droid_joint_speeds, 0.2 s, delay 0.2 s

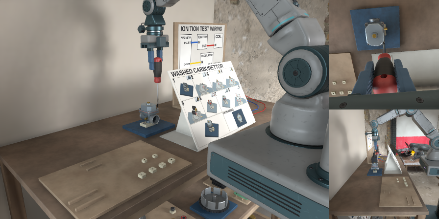R joints 5 36 13 79 -9 66 1, 640 39 265, -2 -1 -100, 16 -99 0, 31. Torso joints 614. Base. Camera -223 633 407, 77 -57 -30, -60 -80 0

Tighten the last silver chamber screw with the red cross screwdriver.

[0.27, 0.03, 0.46, 0.09, -0.32, -0.02, -1.97, 0.80, 0.000, 0.000, 0.000, 0.00]
